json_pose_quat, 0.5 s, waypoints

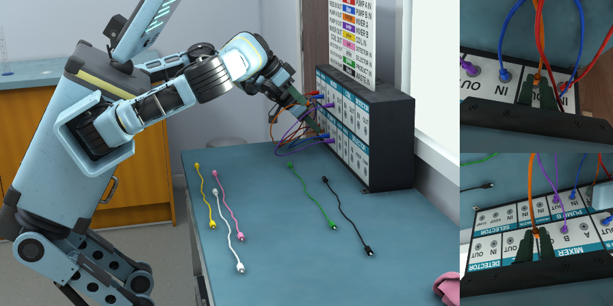R 644 -104 1068, 65 0 -76, -1 100 -1, 13. L 734 84 920, 64 1 -77, 0 100 1, 13. Base. Camera 220 -1929 1540, 11 94 -32, 99 -13 -6
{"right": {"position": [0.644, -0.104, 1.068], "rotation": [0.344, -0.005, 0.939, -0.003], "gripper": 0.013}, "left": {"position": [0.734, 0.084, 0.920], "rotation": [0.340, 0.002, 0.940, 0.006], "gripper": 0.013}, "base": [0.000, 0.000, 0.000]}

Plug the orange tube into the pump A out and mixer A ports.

{"right": {"position": [0.645, -0.105, 1.067], "rotation": [0.343, -0.005, 0.939, -0.003], "gripper": 0.000}, "left": {"position": [0.749, 0.084, 0.920], "rotation": [0.340, 0.006, 0.940, 0.004], "gripper": 0.000}}
